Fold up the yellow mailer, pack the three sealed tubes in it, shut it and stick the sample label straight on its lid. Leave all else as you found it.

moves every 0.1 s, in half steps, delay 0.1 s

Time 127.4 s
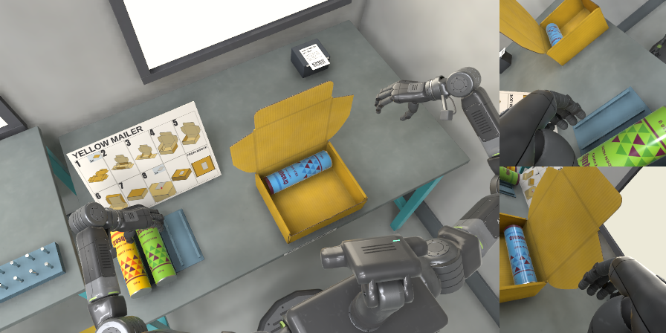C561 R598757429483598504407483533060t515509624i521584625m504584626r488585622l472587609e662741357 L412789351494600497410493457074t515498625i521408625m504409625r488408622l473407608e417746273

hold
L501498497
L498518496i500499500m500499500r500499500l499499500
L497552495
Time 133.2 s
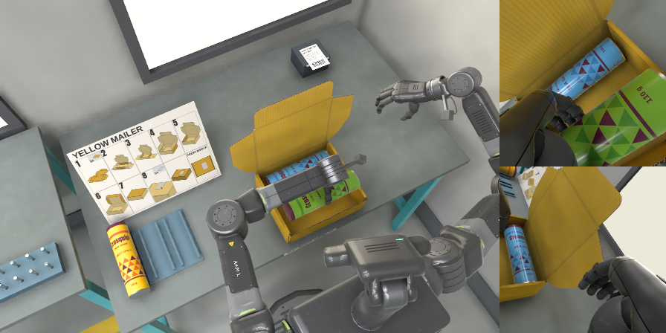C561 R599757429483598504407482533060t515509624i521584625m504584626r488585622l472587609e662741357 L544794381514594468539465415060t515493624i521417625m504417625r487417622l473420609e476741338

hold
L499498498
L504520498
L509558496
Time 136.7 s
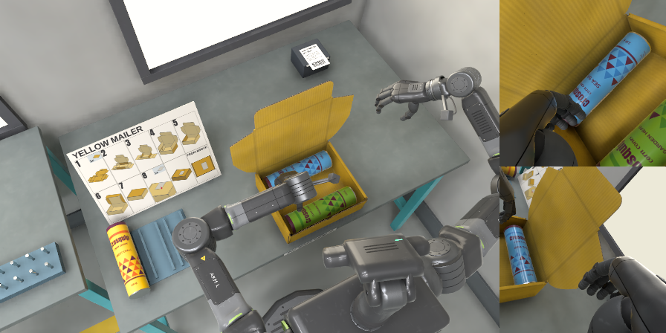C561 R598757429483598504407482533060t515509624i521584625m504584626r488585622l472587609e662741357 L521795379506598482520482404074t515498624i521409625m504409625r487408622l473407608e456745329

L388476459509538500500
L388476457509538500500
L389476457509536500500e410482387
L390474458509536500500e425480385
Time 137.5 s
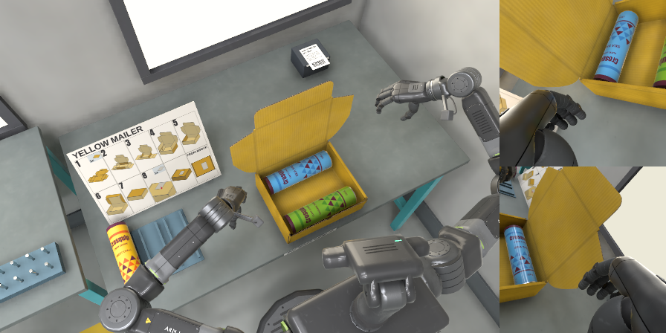C561 R598757429483598504407482533060t515509624i521584625m504584626r488585622l472587609e662741357 L477787364499600494470494405074t515498624i521409625m504409625r487408622l473407608e420740286

L381500467500532500500e483490415
L384502468498532501500
L385502470498532501500
L384504468500534500500
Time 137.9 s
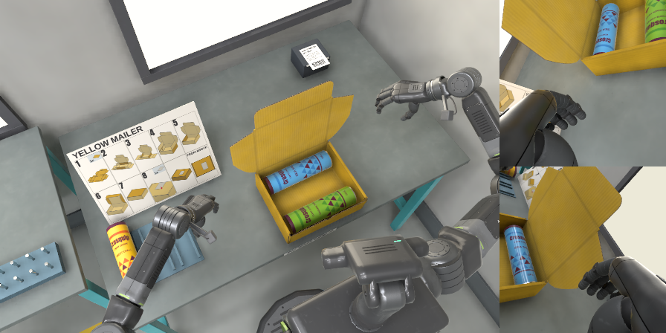C561 R598756429483598504407482533060t515509624i521584625m504584626r488585622l472587609e662741357 L454787358497600494450494414074t515498624i521409625m504409625r487408622l473407608e415738268

L381504467500534500500
L379502468499534503500
L384502468499532503500
L385500470499532503500
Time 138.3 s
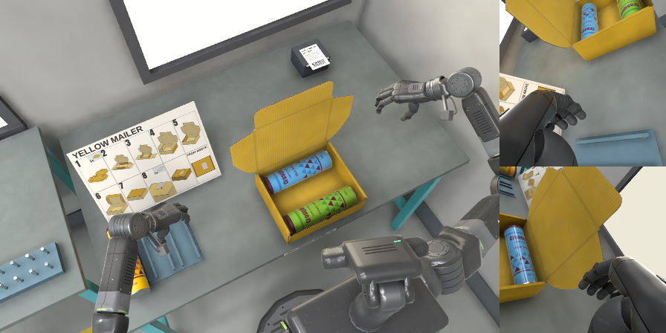C561 R598756429483598504407482533060t515509624i521584625m504584626r488585622l472587609e662741357 L428788351496600495430493429074t515498624i521409625m504409625r487408622l473407608e415739261

L385500472498532501500e501498522
L387502471498534501500e503498534
L386502469499534503500e503496545
L385504467499534503500e505498559
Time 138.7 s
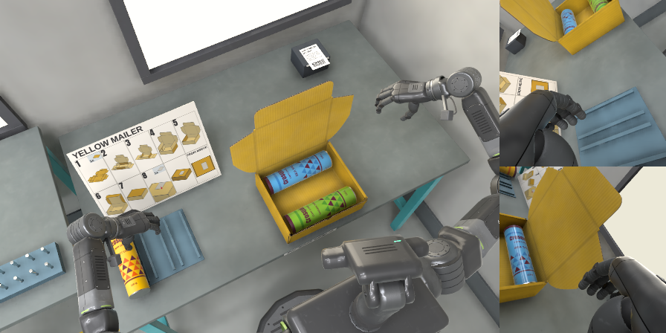C561 R598756429483598504407482533060t515509624i521584625m504584626r488585622l472587609e662741357 L405788345495600496416493446074t515498624i521409625m504409625r487408622l473407608e415739266

L410502473499526503500e506496557
L454500486
L487498495499504503500
hold
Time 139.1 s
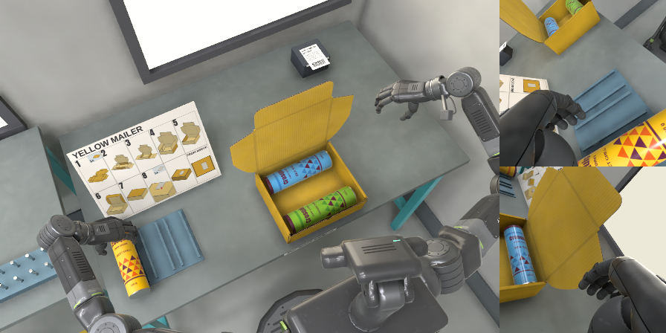C561 R598756429483598504407483533060t515509624i521584625m504584626r488585622l472587609e662741357 L393789342494600497410493456074t515498624i521409625m504409625r487408622l473407608e416739273

hold
hold
hold
L496534497t500501500i500498500m500498500r500499500l500499500
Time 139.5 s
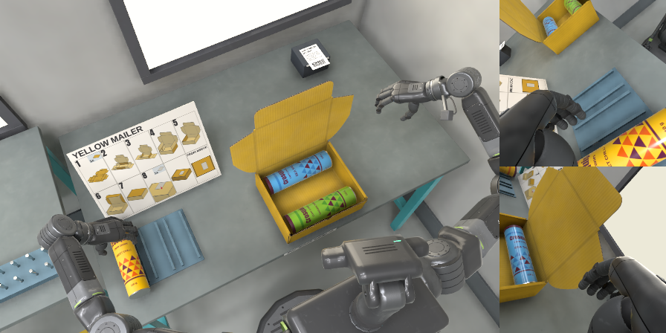C561 R598756429483598504407483533060t515509624i521584625m504584626r488585622l472587609e662741357 L393789342493600496410492457074t515498624i521409625m504409625r487408622l473407608e416739274

L493570494
L490590493m500499500
L490580493500502500500
L494572496
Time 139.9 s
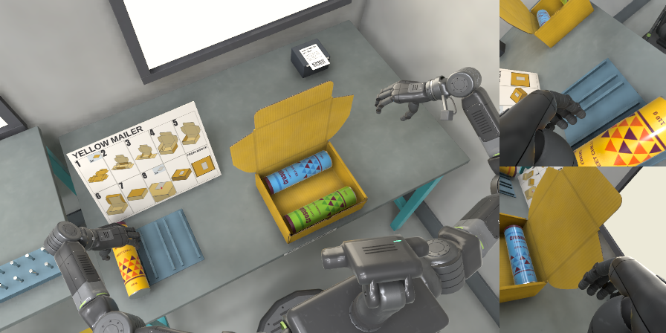C561 R598756429483598504407483533060t515509624i521584625m504584626r488585622l472587609e662741357 L392802341493600496410492457076t515499624i521408625m504408625r487407622l473407608e417743275

L499566498
L502562499
L502556499
L500536500
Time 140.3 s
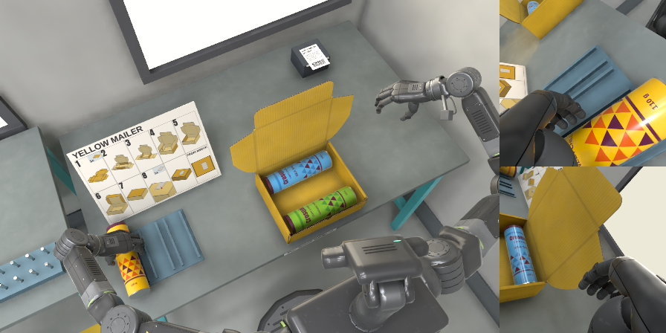C561 R598757429483598504407483533060t515509624i521584625m504584626r488585622l472587609e662741357 L392816341494600496410492457076t515499624i521408625m504408625r487407622l473407608e419750278

L500514500
hold
hold
hold
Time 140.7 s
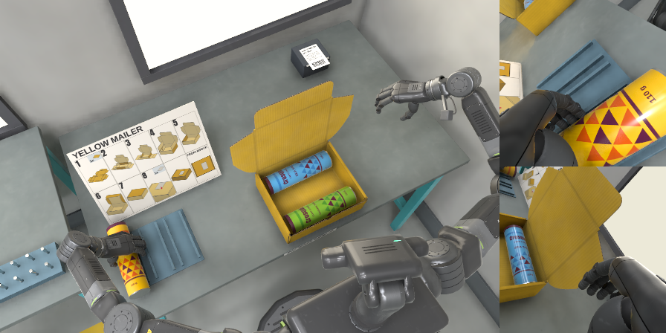C561 R598756429483598504407483533060t515509624i521584625m504584626r488585622l472587609e662741357 L392819341493600496410492457076t515499624i521408625m504408625r487407622l473407608e420752280

hold
Lt500497500i500503500m500503500r500503500l499503501
Lt500492500i500508500m500509500r500508500l499509501
Lt500488500i500512500m500512500r500512500l500512501
Lt500488500i500512500m500512500r500512500l500509500
Lt500496500i500501500m501500500r500501500l500500499
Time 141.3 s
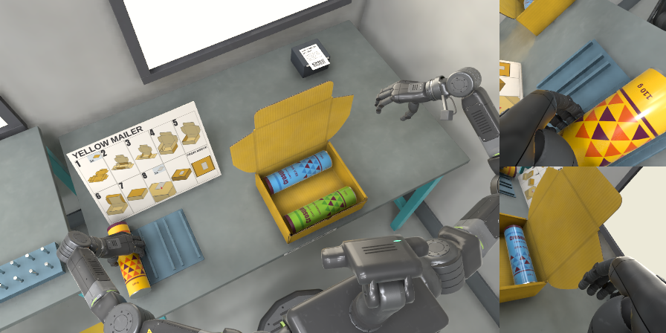C561 R598757429483598504407483533060t515509624i521584625m504584626r488585622l472587609e662741357 L392819341493600496410492457063t515494624i521416625m504416625r487416622l473418609e420752280

Lt500483499i499504500m500500499r500501500
Lt501471497i499509499m500503499r500502500
Lt501469496i499513499m500507499l500499500
Lt501470495i500517498m500510499l500503501
